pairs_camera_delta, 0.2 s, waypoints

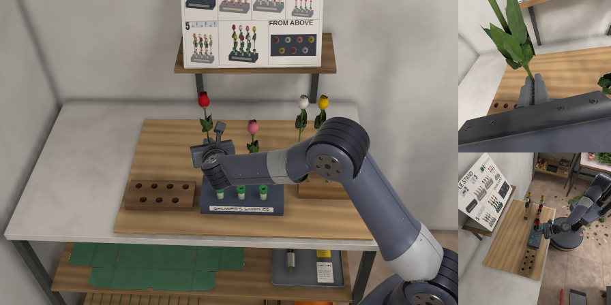R -57 -28 1365, -15 -33 93, 98 -18 10, 4. Base. Camera 2014, -5 -69 -72

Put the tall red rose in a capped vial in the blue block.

position x=-7 y=-6 z=+23 rotation rx=+0.9 ry=-1.6 rz=-0.8 grip=-4 | base forward=+0 left=+0 turn_left=+0.0
